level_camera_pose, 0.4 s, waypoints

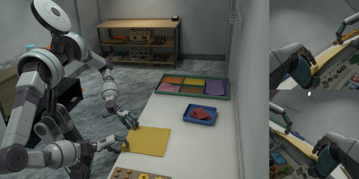R -151 1018 1202, 70 71 13, 69 -71 13, 48, tips 21 24 153, 30 92 155, 6 93 154. L -88 1018 1415, 51 71 -48, -51 71 49, 44, tips 22 -27 153, 30 -90 154, 5 -92 154. Base. Camera 1024, -3 45 89, 100 7 0
R462755551570571513569429513048t500500500i500500500m500500500 L478754604551571452449571549044t500500500i500500500m500500500 B500500500

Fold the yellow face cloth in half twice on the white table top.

R462753550570571513569429513038t500506500i500493500m500494500 L478753605551571452449571549033t499494500i500507500m500505500
